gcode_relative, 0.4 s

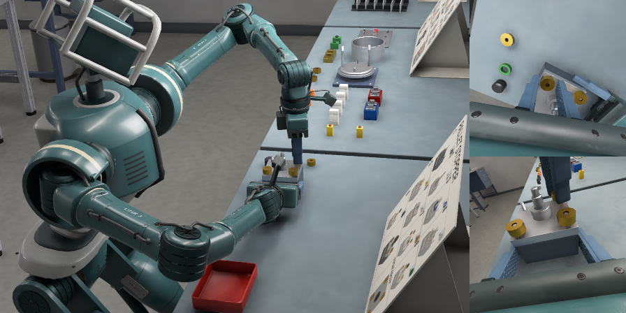R 398 143 26, -4 95 -29, 100 4 0, 84. L 425 205 76, 0 0 -100, 29 -96 0, 28. Base. Camera 796 -1417 943, -27 84 -46, 96 27 -7

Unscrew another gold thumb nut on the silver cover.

T1 G91 G1 X0.0 Y0.0 Z0.0 A0.0 B0.0 C0.0 S73.9
T2 G91 G1 X0.8 Y0.4 Z-0.2 A0.0 B0.0 C-25.6 S28.3
